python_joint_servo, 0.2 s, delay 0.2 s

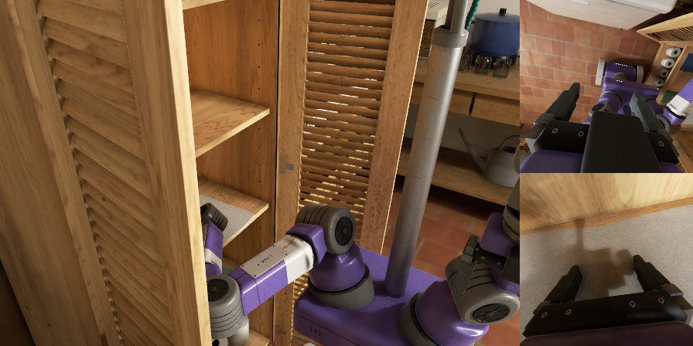R joints 8 91 -104 136 -32 -61 -70, 127 -637 801, 1 -83 -56, -100 -2 0, 94. L joints -54 -7 -25 87 -22 109 24, 289 201 1164, 0 0 -100, 0 -100 0, 94. Torso joints 83. Camera 800 161 1610, -71 -48 -51, -56 83 0
right.servo_j([0.141, 1.591, -1.817, 2.381, -0.560, -1.058, -1.217])
right.gripper.move(0.094)
left.servo_j([-0.944, -0.125, -0.434, 1.513, -0.376, 1.900, 0.423])
left.gripper.move(0.094)
torso.move(0.083)

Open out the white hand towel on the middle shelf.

right.servo_j([0.166, 1.577, -1.814, 2.330, -0.580, -1.026, -1.201])
left.servo_j([-0.944, -0.123, -0.433, 1.511, -0.376, 1.901, 0.424])
